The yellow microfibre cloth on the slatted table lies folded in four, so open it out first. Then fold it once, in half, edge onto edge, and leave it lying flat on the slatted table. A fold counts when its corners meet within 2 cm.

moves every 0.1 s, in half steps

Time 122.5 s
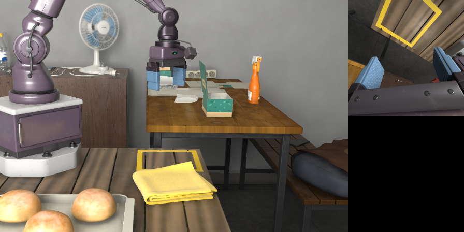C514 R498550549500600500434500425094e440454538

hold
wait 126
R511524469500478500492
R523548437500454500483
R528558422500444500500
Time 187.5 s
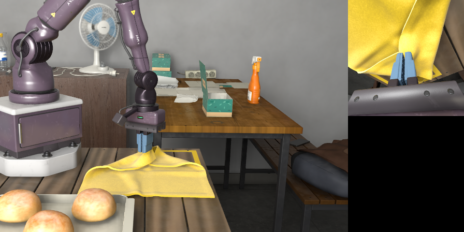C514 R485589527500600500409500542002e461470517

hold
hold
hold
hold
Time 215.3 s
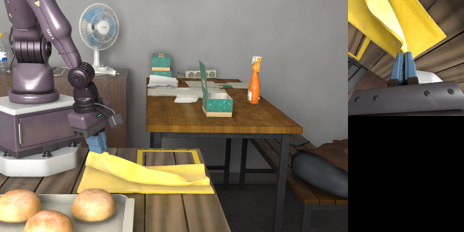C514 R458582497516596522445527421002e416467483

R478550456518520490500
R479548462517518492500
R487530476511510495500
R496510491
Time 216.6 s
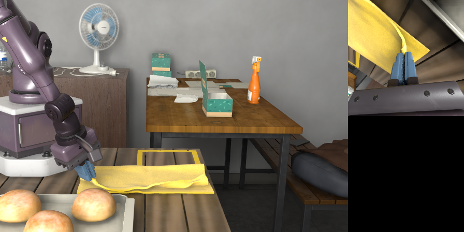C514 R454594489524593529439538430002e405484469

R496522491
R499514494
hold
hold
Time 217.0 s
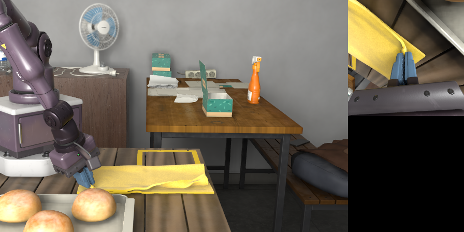C514 R453597487523593529439538430002e406487467

hold
R500498500500500500523
R500496500
R500494500
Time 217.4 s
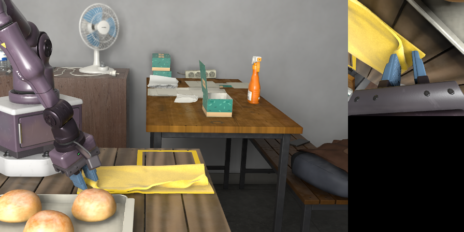C514 R453597487523593529439537430025e406486467

R500492500
R497474497e491476514
R497454495e483460526
R503446497498498500500e489452533
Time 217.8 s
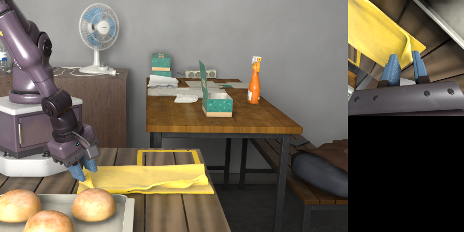C514 R453590486523593529439537430025e404481470

R513446503494494501500e508448537
R529452512485484505500e547442545
R546460521476474512500e582442553
R555464525472470512500e594446563
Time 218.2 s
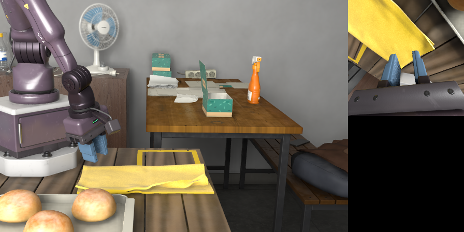C514 R459581489516596521446527420025e413469480

R555466525474472510500e580456564
R534478515483482506500
R513492505
hold
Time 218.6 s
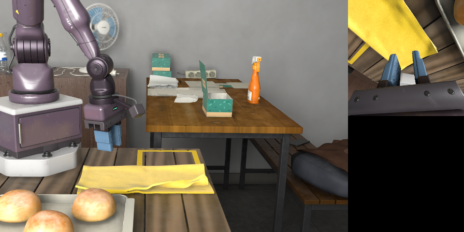C514 R466576492509599510457513411025e424463489

hold
hold
hold
R540504512497486503496
R579506525491474506500
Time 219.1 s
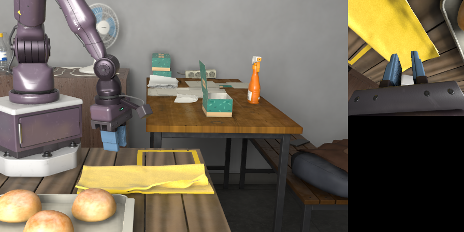C514 R472577494507599509463511408021e426464489

R597506531489468507496
R597506531489468507500
R595510532489468507496
R595516530489470505500
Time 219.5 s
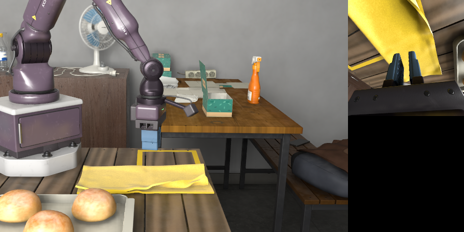C514 R493579500500600502485502401013e444470492

R592528528494472501496
R591538529498476500500
R590544527500478500497
R583544524500480498500e558570501
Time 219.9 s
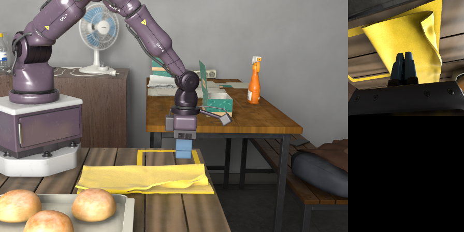C514 R512587506499600500503500400002e460483494

R551528515500486498497
R517510504
hold
hold
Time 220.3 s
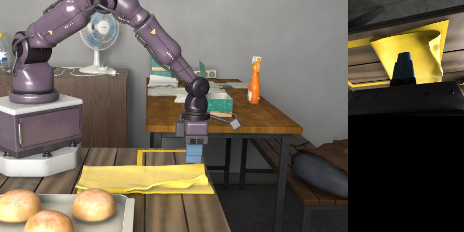C514 R517589508500600500507500400000e464489494

hold
R500500500
R501510494
R503528485
R505538476
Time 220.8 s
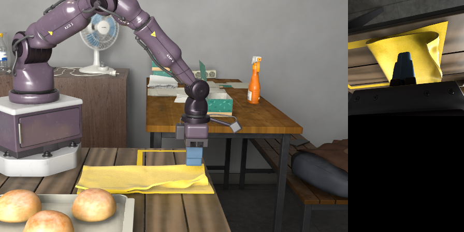C514 R517591507500600500507500400000e465491493

R504538472
R506528470
R506514470
R506504470
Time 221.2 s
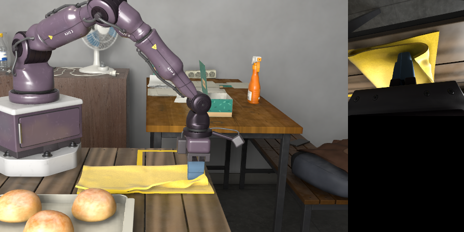C514 R518598500500600500507500400000e466496490

R507500468
R507502468
R508502470
R506500470
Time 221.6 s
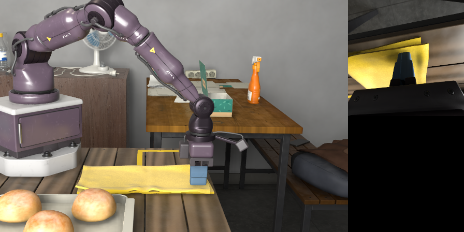C514 R519598493500600500507500400000e465499488

R508500470
R505502474
R501506487
R501504496
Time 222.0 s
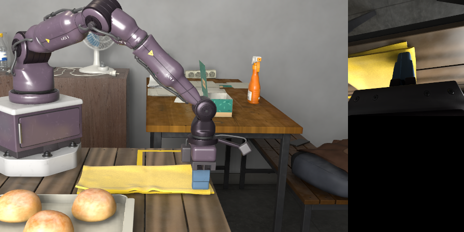C514 R520599488500600500507500400000e464501486

hold
R500490498
R498468498
R493452504500500500514
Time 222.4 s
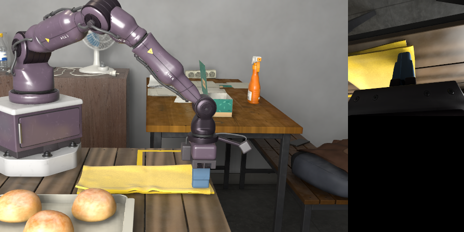C514 R520596488500600500507500400000e463499486

R486444509500500500511
R476444513500500500526
R469444517e467448499
R475456516e471462500
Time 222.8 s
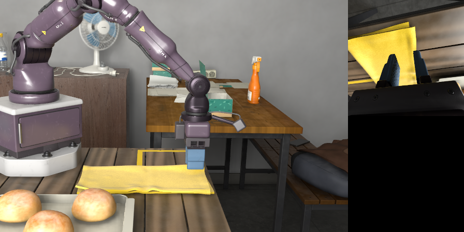C514 R516584491500600499507499400030e457488486

R487480507e486482501
R497496503
hold
hold
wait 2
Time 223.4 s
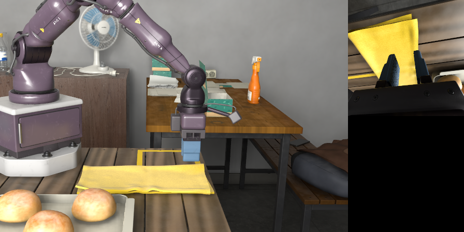C514 R514581492500600500507500400030e456485487

R487462513500500500521
R473422527500500500540
R468406532500500500540
R466408532502500502540
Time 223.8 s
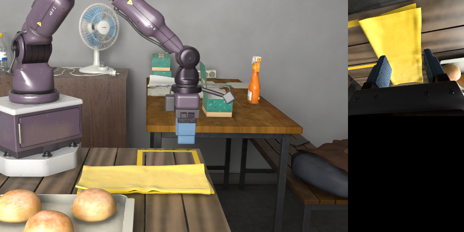C514 R509568496500600499507499400070e449475490

R466406532502500502524
R468412532500500500500
R480446521
R492482508
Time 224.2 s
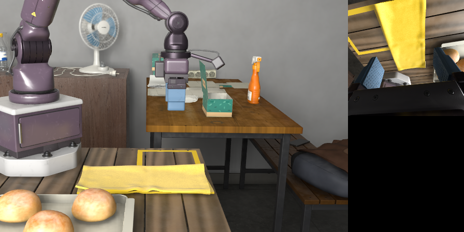C514 R503551502501600500507499400094e439464497

hold
R500500500
hold
hold
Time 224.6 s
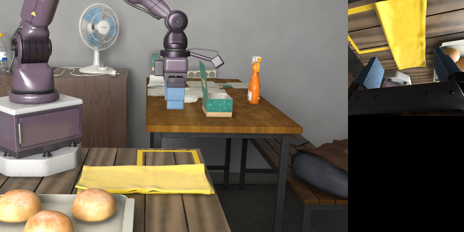C514 R503551502500600500507500400094e439463497

hold
hold
hold
hold
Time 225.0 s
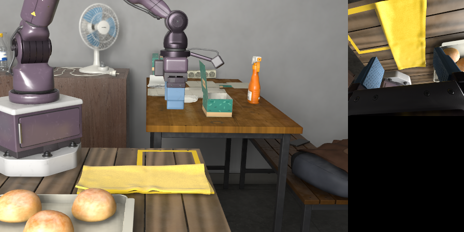C514 R503551502500600500507500400094e439464497

done
